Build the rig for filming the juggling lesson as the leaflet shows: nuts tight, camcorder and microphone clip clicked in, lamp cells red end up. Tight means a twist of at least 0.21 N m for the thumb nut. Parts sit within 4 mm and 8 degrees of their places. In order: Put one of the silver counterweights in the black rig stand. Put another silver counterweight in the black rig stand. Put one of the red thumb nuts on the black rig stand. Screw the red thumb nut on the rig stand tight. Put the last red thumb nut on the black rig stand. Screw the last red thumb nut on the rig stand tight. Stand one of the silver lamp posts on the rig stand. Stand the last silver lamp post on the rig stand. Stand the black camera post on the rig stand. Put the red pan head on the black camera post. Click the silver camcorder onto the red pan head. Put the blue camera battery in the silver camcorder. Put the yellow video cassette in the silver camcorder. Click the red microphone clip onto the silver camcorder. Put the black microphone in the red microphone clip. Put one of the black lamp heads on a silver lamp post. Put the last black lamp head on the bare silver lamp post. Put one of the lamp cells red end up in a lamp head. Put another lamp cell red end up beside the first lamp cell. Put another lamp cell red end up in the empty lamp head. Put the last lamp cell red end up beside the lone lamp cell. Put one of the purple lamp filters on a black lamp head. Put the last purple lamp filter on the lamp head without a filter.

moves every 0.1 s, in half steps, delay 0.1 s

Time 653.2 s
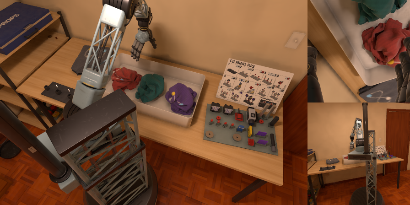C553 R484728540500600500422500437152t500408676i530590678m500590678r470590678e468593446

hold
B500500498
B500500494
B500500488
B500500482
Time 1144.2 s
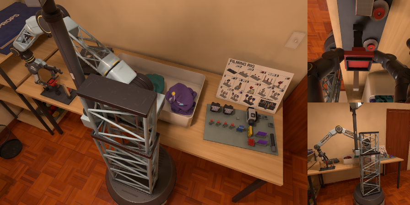C553 R315759497528596492537497593048t500463675i530595676m500534678r470594676e384627468

R503504499
R503506499
R501506498
R500506500
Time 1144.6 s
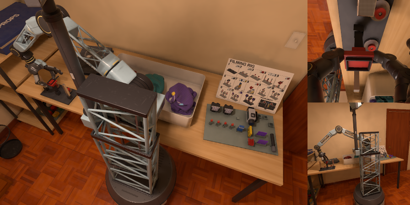C553 R315760497528596492537497593048t500463675i530595676m500534678r470594676e384628468

R502506501
R502506501
R502506501
R502508501
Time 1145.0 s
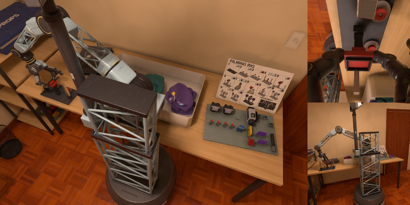C553 R315761497528596492537497593048t500463675i530595676m500534678r470594676e383628468

R502510501
R503508499
R501508498
R501508498
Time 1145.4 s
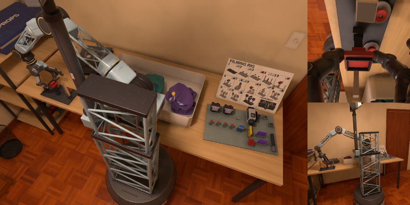C553 R315763497528596492537497593048t500463675i530595676m500534678r470594676e383629468

R498510499
R500508500
R500504500
R503498499
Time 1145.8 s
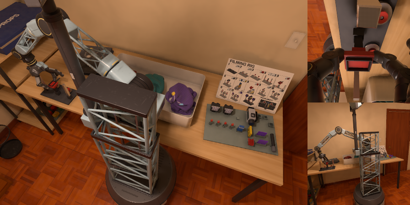C553 R315765497528596492537497593048t500463675i530595676m500535678r470594676e382631469

hold
hold
R500500500
hold
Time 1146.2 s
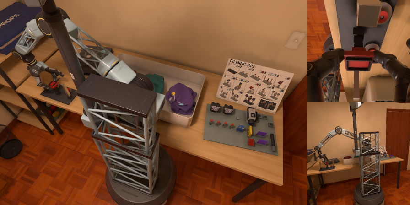C553 R315764497528596492537497593048t500463675i530595676m500535678r470594676e382630468

hold
Rt500515496m500476493
Rt500503500m500496500
Rt500499500m500500501
Rm500501500
Rt500499500
Rm500500499
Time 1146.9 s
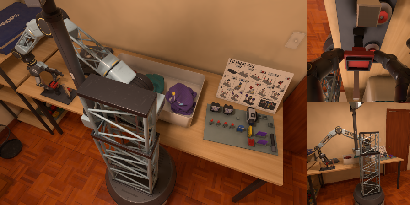C553 R315764497528596492537497593053t500461675i530595676m500537679r470594676e382631468

Rt500496500m500503500
Rt500491500i500513493m500508500r500513493
Rt500490500i500520489m500509500r500520489
Rt500494500i500518490m500505500
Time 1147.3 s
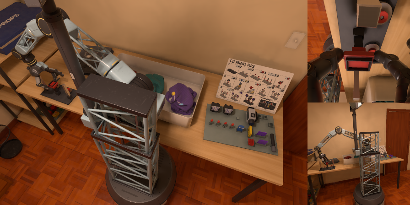C553 R315765497528596492537497593059t500458675i530597675m500540678r470597675e382631469

Rt500498500i500514491r500514491
Ri500511491r500512491
Ri500508493
Ri500505495r500505495
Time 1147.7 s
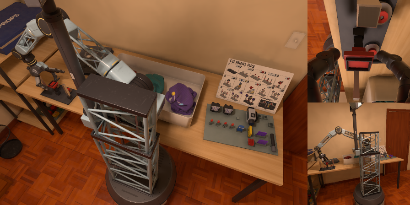C553 R315765497528596492537497593070t500452675i530619662m500545678r470619662e382631469

hold
Ri500502499r500502498
hold
hold
